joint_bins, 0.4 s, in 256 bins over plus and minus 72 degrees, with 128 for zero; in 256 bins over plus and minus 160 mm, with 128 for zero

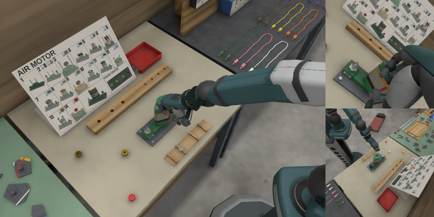R joints 38 13 122 9 6, 470 -297 144, 4 5 -100, 73 -68 -1, 15, tips 17 25 106, 17 68 108, 7 43 74. Torso joints 630. Base. Camera 514 238 964, -2 -58 -82, -100 3 0

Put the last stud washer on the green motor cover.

126 136 147 100 125 42 128 128 128 128 128 128 128 128 128 128 128 128 128
